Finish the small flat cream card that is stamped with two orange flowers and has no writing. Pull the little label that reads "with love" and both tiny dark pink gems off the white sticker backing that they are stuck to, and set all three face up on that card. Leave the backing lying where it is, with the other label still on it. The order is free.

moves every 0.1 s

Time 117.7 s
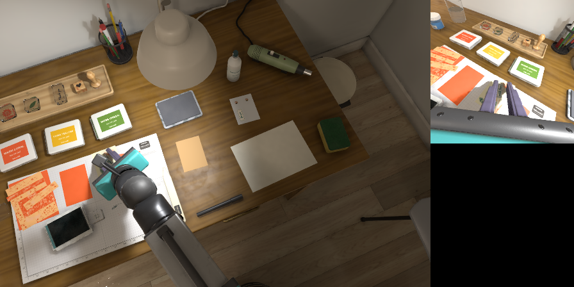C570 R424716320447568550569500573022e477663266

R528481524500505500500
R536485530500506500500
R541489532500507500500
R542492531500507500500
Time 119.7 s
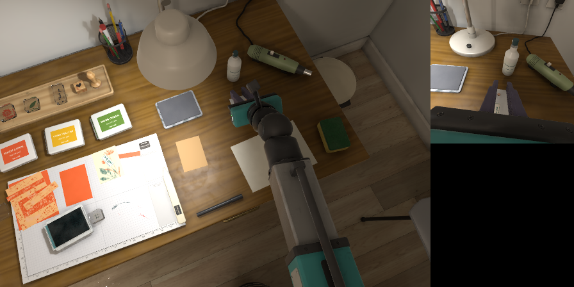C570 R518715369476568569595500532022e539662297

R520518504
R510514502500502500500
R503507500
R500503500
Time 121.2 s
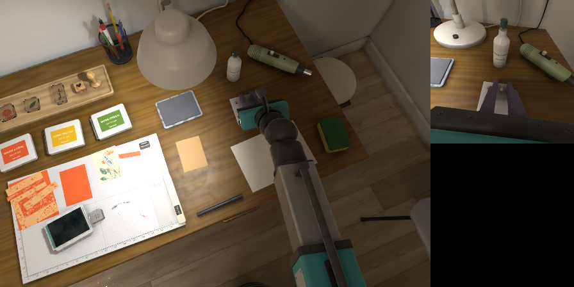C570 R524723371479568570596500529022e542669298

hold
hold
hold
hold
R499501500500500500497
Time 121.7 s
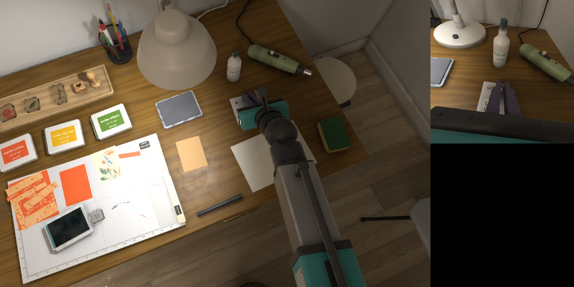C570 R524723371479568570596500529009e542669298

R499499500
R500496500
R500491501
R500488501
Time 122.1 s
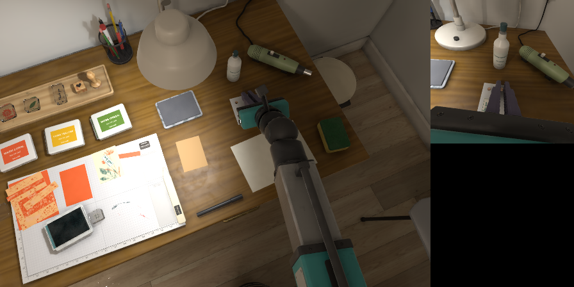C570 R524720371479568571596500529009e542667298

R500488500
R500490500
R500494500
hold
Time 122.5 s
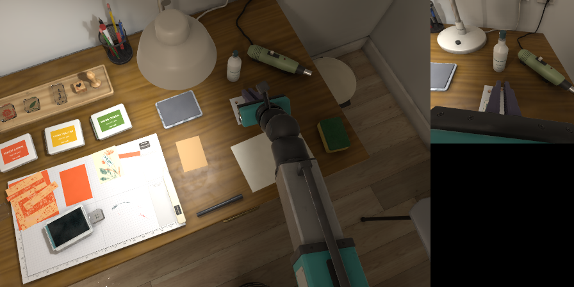C570 R524717371479568570596500529009e542664297

hold
R498494499
R494488498500499500500
R484483494500497500500
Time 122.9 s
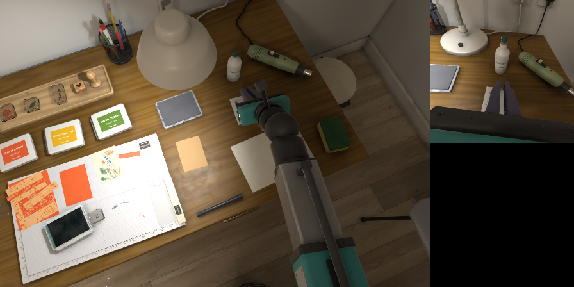C570 R522714370478568570596500530009e541662297

R472481490500496500500
R462482485499495500500
R455485481499493500500
R452489478500492500500
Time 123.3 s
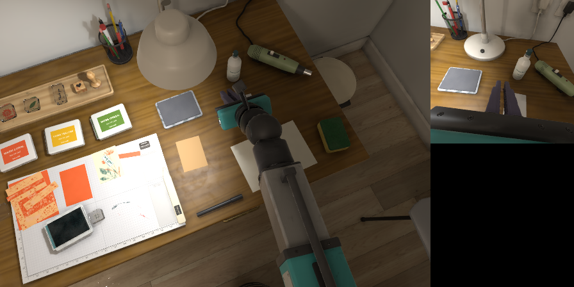C570 R505707363473568568593500538009e532655293

R452491476500492500500
R452493475500492500500
R452494474500492501500
R453496472500492501500
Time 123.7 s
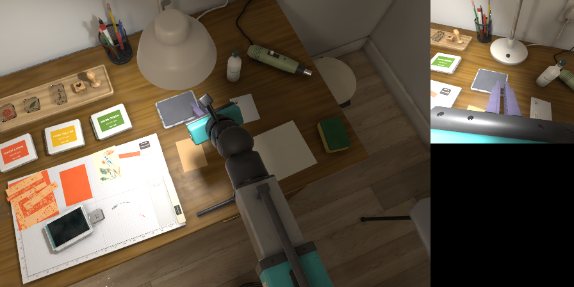C570 R484704352465568564588500548009e519652285

R454498471500492500500
R455499470500492500500
R456499468500492500500
R457500466499492500500
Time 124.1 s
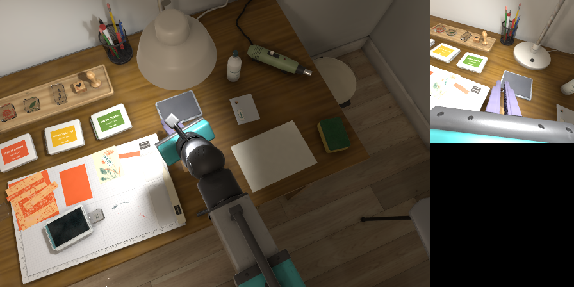C570 R465703338458568560582499558009e507651275

R458502466499492501500
R459504465500492501500
R461505463500492500500
R462507462500492500500
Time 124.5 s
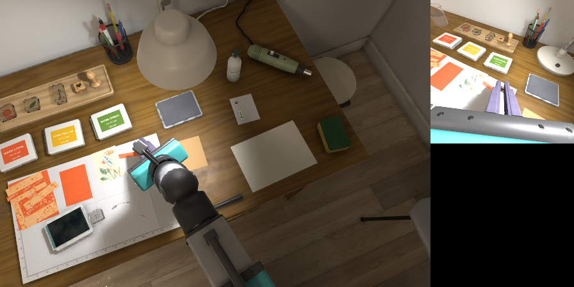C570 R448705322452568555575499566009e497652265

R463509463499492500500
R468512466499493500500
R475515471500494500500
R484515481500496501500
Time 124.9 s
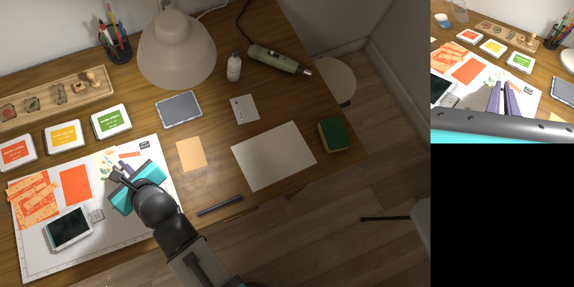C570 R436711308447569550568499573009e488656255

R492512491
R497507496499499500500
hold
hold
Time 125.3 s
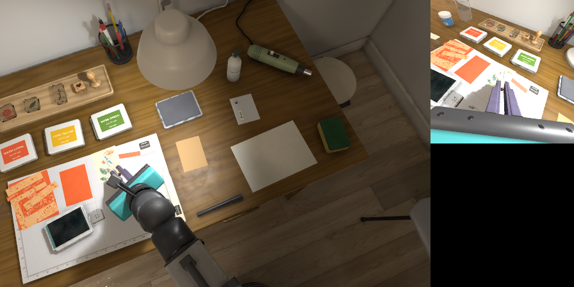C570 R434713307447569549567500574009e487659254

hold
R498502503
R495505505
R493508507
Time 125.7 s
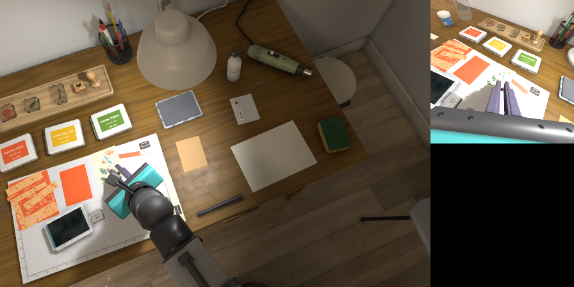C570 R433715308447569549567500574009e486660255

R493510507
R494511505
R496512503
R499510501
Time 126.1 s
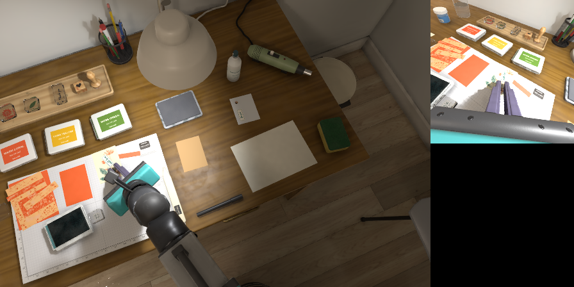C570 R431719310447569549567500574009e484664257

R500507501
R500504501
R500502501500500500510
R500500500
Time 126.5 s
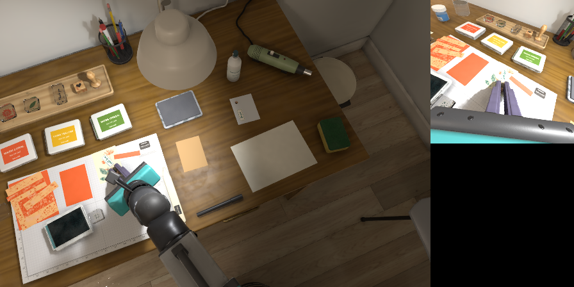C570 R431721310446569549567500574009e484666258

hold
hold
hold
hold
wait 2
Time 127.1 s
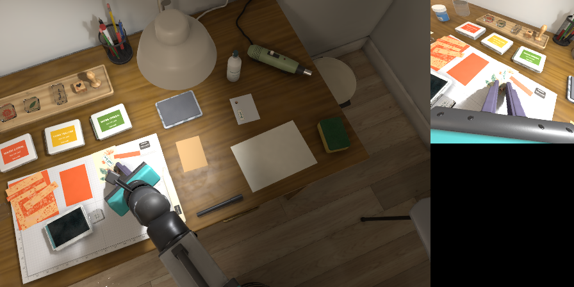C570 R431721310446569549567500574019e484666258

R500494500
R502487502
R508481509500501500500
R516478517500503500500
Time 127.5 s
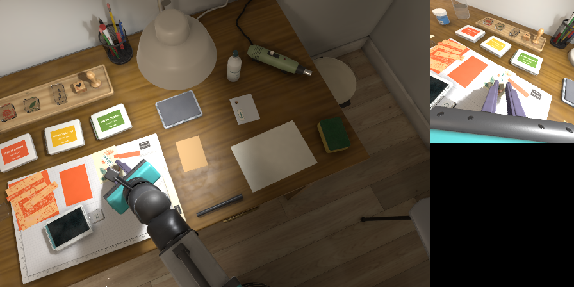C570 R432716312447569549568500573019e485662259

R526480527500505500500
R534485534500507500504
R537490536500508500500
R538492535501508500500
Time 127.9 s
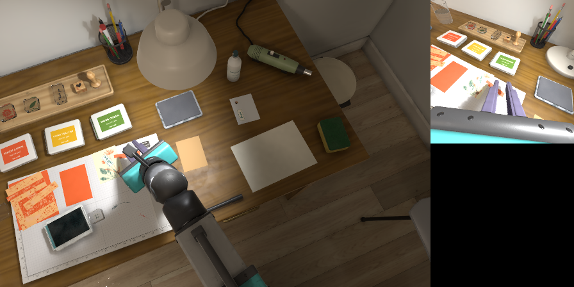C570 R445709325451569554574500567019e493656267

R540495534501508500500
R542497533500508500500
R543498532500508500500
R543498531500507500500
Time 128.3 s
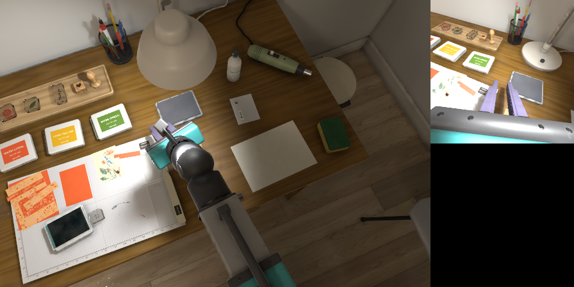C570 R463708340458569559581500558023e504655277

R544499530501507500500
R545501529501508500500
R545503527500508500500
R546504526500508499500
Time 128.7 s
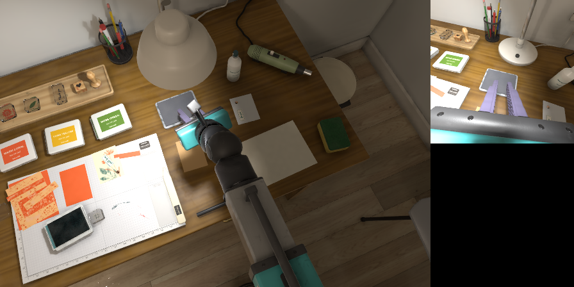C570 R481708352464568563587501549023e516656285

R547505525500508499500
R547507523500508500500
R547511521500507500500
R546514519501507500500
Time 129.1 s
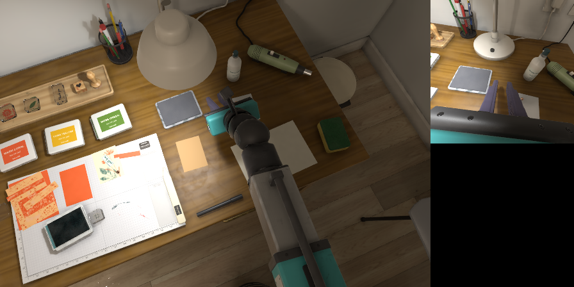C570 R502711362471569567592501539023e528658292

R540518516501506500500
R531520512500505499500
R519518507500503499500
R508514503
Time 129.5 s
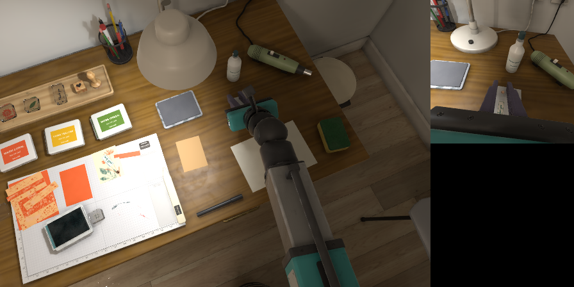C570 R515719368476568569594500533023e537665296

R503508501
hold
hold
hold
R499502500
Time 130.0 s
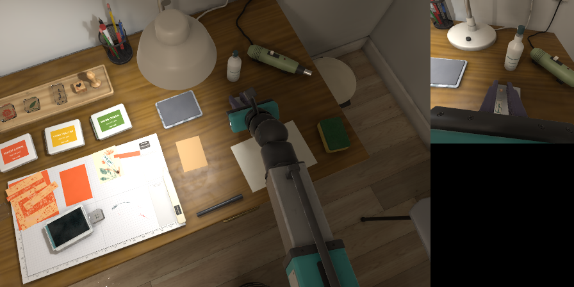C570 R516721368476568569594500533023e537667296

R499505500
R500505500
R500503500
hold
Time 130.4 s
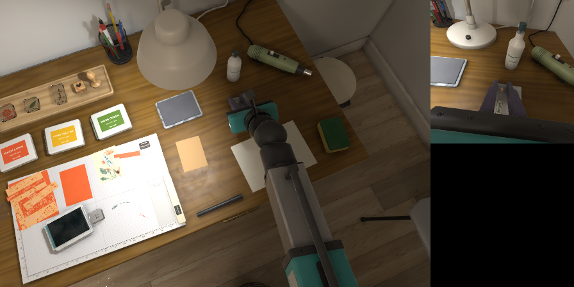C570 R516723368476568569594500533023e537669296

R500501500
hold
hold
hold
R500501500500500500486
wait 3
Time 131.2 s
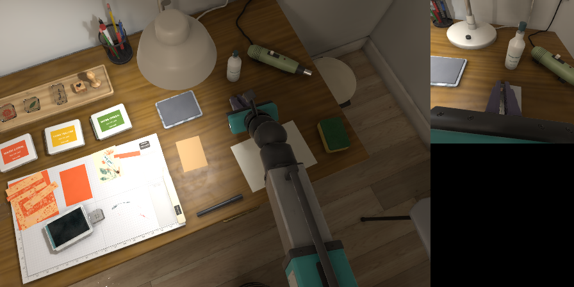C570 R516723368476568569594500533009e537669296

hold
R500501500499500500497
hold
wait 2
R500499500
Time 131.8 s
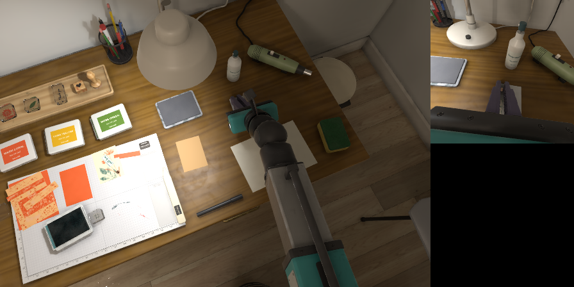C570 R515723368476568569594500533009e537669296

R500496500
R500491501
R500487500
R500488500
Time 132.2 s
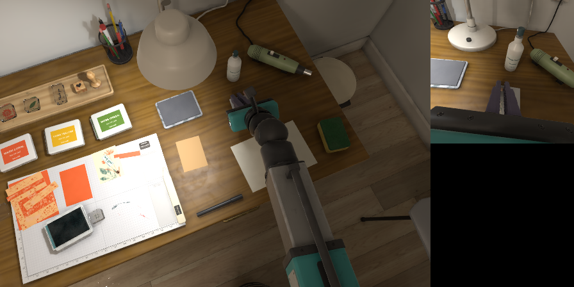C570 R515720368476568569594500533009e537666296

R500490500
hold
hold
hold
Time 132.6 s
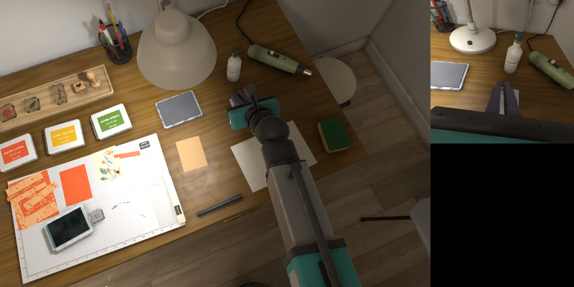C570 R515717368476569569594500533009e537663296

R498494500
R494488498
R484483494500498500500
R473481489500496500500
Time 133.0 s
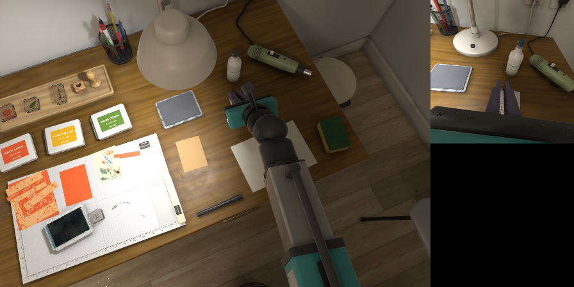C570 R512713367475568569594500534009e535660295

R461482484500494500500
R455485481500493500500
R452489478500493500500
R452491477500492500500
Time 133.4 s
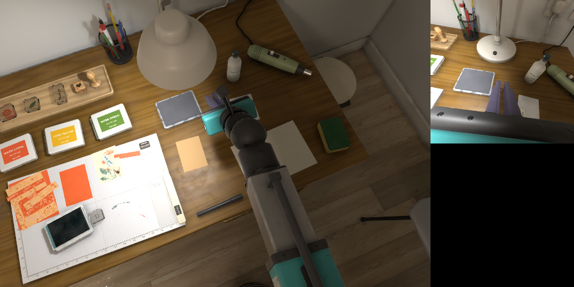C570 R494706359469569566591500542009e523654289

R452493475500492501500
R453494474500492501500
R454496472500492500500
R454497471500492500500
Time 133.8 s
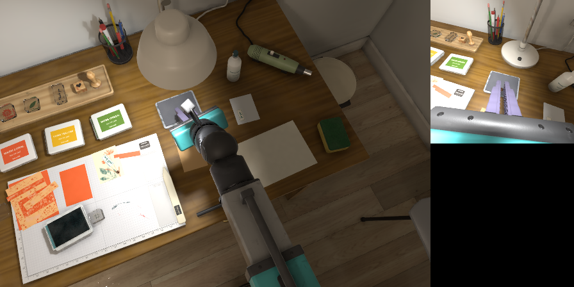C570 R474704347462568562585500552009e511652281

R455499470500492500500
R456500468500492501500
R457501467499492501500
R458502466499492500500
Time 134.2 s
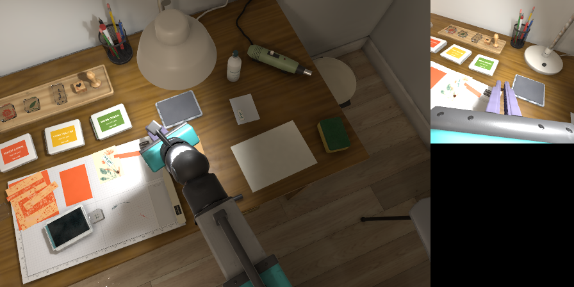C570 R455703333455568557579500562009e499652272

R459503465500492500500
R460505463500492500500
R462507462500492500500
R464509463500492501500
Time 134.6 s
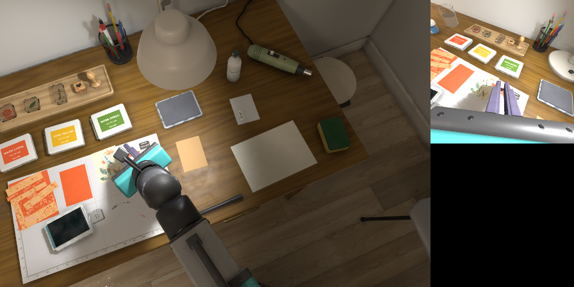C570 R438706318449569552571499570009e488653261

R469512467499493501500
R475514472499494500500
R483514481500496500500
R492512490500498500500
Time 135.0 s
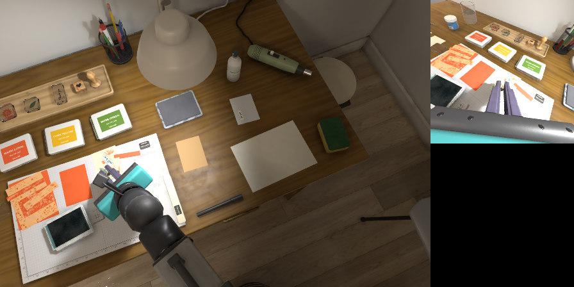C570 R427711306445569548565499576009e482658254

R497508496
hold
hold
hold
hold
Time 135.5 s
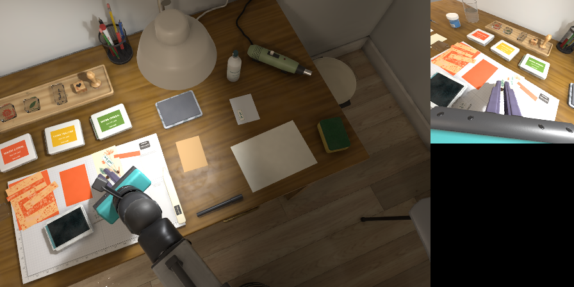C570 R426713305445569547565500576009e481659253

R498502503
R495504505
R493507506
R493510506
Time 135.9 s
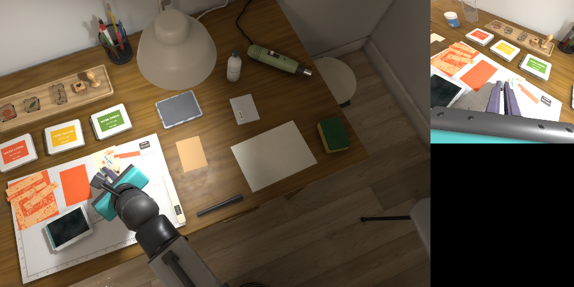C570 R424716306445569547565500576009e480661255

R494511505
R496511504
R498510502
R500508501
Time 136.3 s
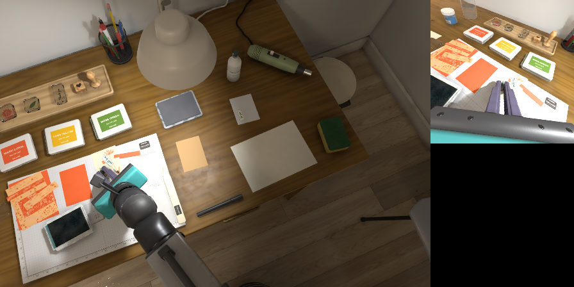C570 R423720308445569547565500576009e478665257

R500504500
R500501500
R500500500
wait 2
R500500500500500500510
hold
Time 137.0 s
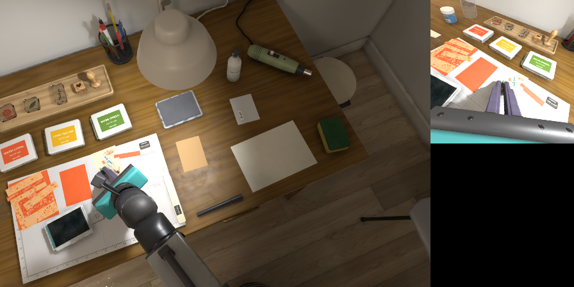C570 R423721308445569547565500576009e478666257

hold
hold
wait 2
R500497500
R500493500
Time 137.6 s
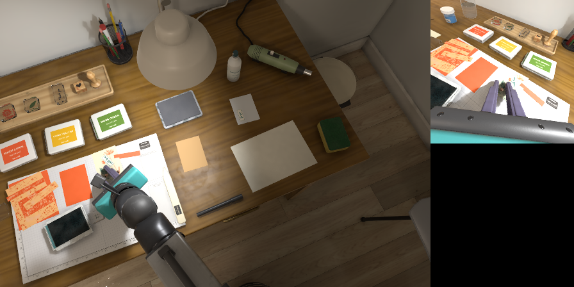C570 R423721308445569547565500576019e478666257

R501486500500500500540
R503478499500500500540
R505471496500500500540
R508467492500500500540
